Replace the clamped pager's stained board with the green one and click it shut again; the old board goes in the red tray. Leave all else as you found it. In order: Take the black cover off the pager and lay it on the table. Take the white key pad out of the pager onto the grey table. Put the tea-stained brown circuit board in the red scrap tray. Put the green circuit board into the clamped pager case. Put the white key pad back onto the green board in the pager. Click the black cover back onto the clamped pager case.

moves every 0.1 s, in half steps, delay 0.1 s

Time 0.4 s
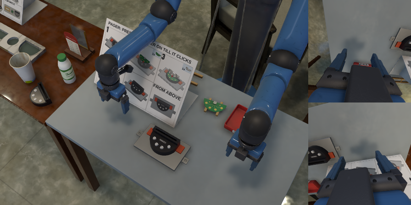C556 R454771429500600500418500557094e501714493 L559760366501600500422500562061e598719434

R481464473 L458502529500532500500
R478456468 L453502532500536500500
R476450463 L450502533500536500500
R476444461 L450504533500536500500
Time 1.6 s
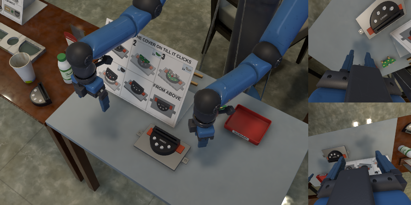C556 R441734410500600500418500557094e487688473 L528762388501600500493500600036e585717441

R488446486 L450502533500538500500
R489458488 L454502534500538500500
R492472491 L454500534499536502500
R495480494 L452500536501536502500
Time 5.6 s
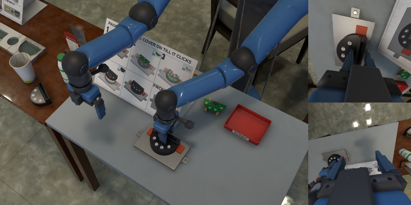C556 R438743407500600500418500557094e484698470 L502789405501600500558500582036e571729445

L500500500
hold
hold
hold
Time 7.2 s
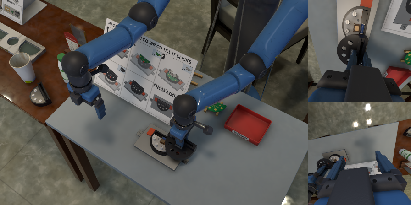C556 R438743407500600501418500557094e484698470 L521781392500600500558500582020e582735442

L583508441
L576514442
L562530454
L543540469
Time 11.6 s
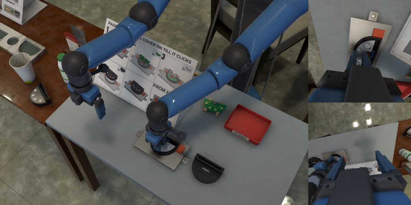C556 R438743407500600501418500557094e484698470 L495790395501600500558500582020e561716436

L500500500
L500500500500500500488
hold
hold
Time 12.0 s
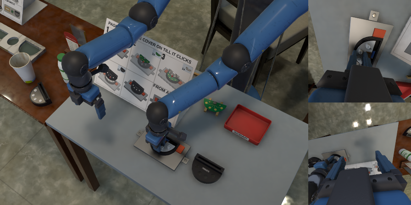C556 R438743407500600500418500557094e484698470 L495791395501600500558500582017e561716436

L500500500
hold
hold
L500500500500500500496
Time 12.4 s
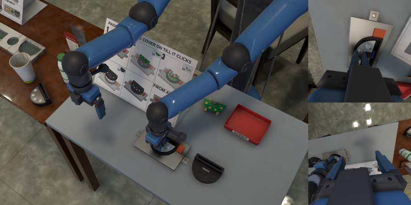C556 R438743407500600500418500557094e484698470 L495791395501600500558500582011e561715436

hold
hold
L500488500
L503476497
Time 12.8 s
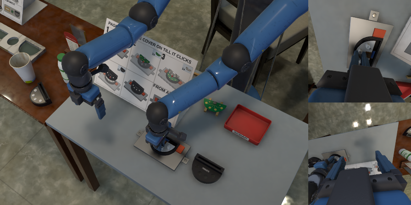C556 R438743407500600500418500557094e484698470 L495790395501600500557500582011e561716436

L524474484
L546480472
L568490475
L584496486500500500500
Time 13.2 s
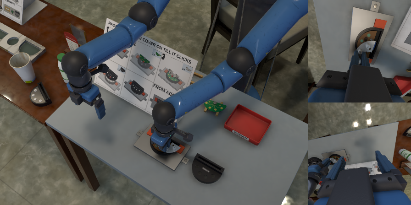C556 R438743407500600500418500557094e484698470 L504785390500600500558500582011e569723436

L590500513
L593502539
L591506553
L584510555501498498500
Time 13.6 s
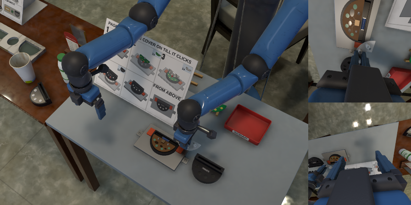C556 R438743407500600501418500557094e484698470 L524785396500600499558501582011e586738446

L564526542
L542538527
L521536515
L506526506
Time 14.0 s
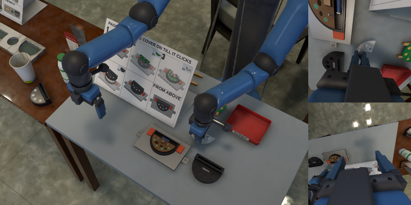C556 R438743407500600500418500557094e484698470 L534792403500600499557500582011e595744453

L501514502
hold
hold
hold
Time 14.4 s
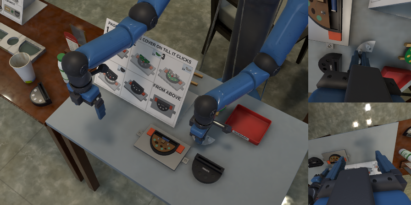C556 R438743407500600500418500557094e484698470 L534794403501600499557500582011e596744453

hold
L500510500
L501518498
L502516499
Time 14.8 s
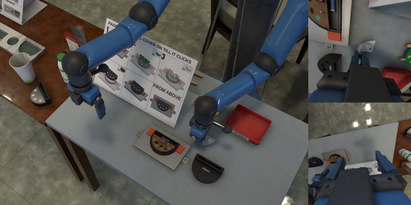C556 R438743407500600500418500557094e484698470 L534796403501600499557500582011e596744453

L502512501500502500514
L499506502500502500509
L500502500
hold
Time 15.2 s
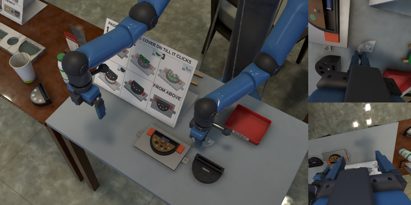C556 R438743407500600500418500557094e484698470 L535798403501600500558500582011e596744453

hold
hold
hold
hold
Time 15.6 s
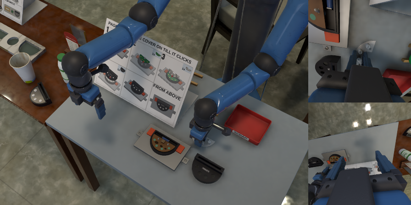C556 R438743407500600500418500557094e484698470 L535798403501600500557500582020e596744453

L501484502
L499468502499500502506
L488454498
L471446498
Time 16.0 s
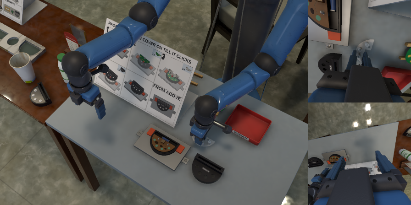C556 R438743407500600500418500557094e484698470 L534792403500600499557501582020e595744453

L442456497
L416474495
L401488495
L401494495
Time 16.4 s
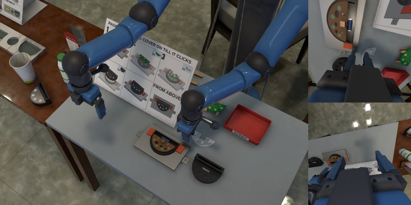C556 R438743407500600500418500557094e484699470 L517785402500600499558500582026e582737447

L413496497
L430496496
L451502496
L469508499
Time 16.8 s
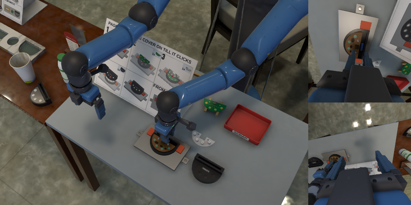C556 R438743407500600500418500557094e484699470 L501785401500600499558500582026e569726442

L485514500
L496516499
L502512499
hold
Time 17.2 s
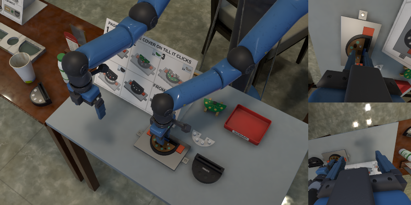C556 R438743407500600500418500557094e484698470 L499788401500600499558501582026e567725442

hold
hold
L500506500500498500500
L501514498
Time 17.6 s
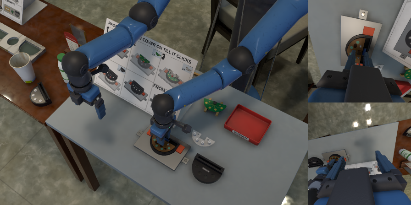C556 R438743407500600500418500557094e484698470 L499789401500600499557501582026e567725442

L501516498
L501512498
L502506499
hold
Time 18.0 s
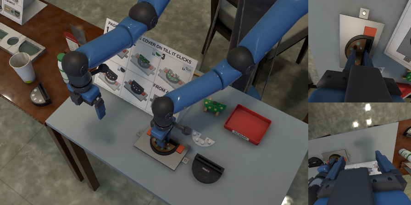C556 R438743407500600500418500557094e484698470 L499791400500600499557501582026e567725441

hold
L499500502500500500482
hold
hold
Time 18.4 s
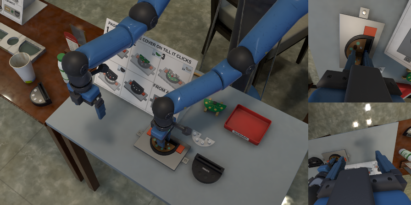C556 R438743407500600500418500557094e484698470 L499792400500600499557500582025e567725441

hold
hold
hold
hold
